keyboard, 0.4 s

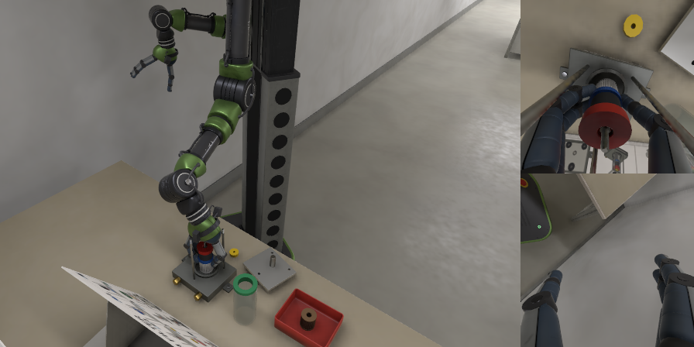R -391 610 1400, -48 85 -20, -79 -52 -33, 126, tips 0 -75 146, 12 74 147, -12 74 147. L -117 817 707, 0 100 -1, 89 0 -47, 30, tips 0 24 145, 12 -23 146, -12 -23 146. Base. Camera 882, 2 59 80, 100 -4 0

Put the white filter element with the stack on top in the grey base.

R> s1 L> r40 s1 z12 thumb 0 10 1 index 0 -10 1 middle 0 -10 1
